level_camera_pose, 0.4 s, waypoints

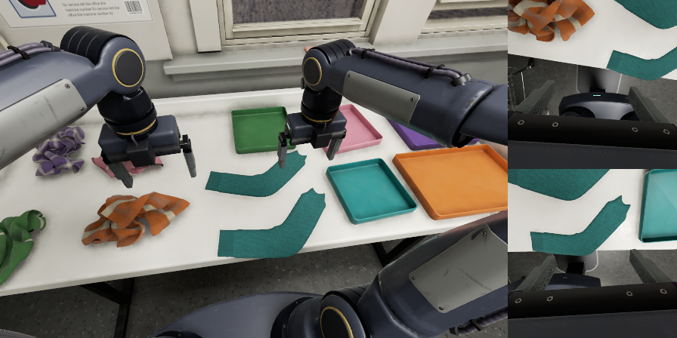R 123 415 377, 0 100 0, 98 0 21, 110. L -180 364 285, 0 100 0, 98 0 21, 110. Base. Head -12 50. Camera 689, 0 77 64, 100 0 0
R531604344500600500598500521110 L455591321500600500598500521110 B500500500 E500500

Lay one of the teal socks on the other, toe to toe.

L456591321500600500598500521110 B510420467
